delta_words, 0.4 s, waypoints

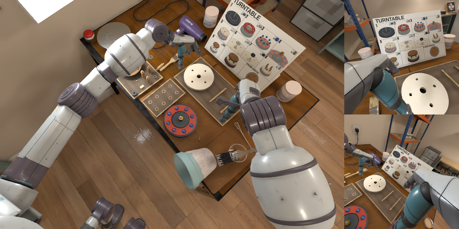R 210 644 281, -16 98 9, 48 0 88, 84, tips 21 -14 151, 22 127 154, 8 54 93. L 85 841 611, 27 91 -32, -76 0 -65, 83, tips 22 14 152, 21 -125 154, 8 -54 93. Base. Camera 1695, -1 94 34, 100 1 0

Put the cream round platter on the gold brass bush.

R left 6 down 32 away 44 tipaway 2 cw 5 tipleft 3 open 1t501500500i500502500m500500500 L right 2 down 24 near 5 open 1t500500500i500496499m500500500 B500500500
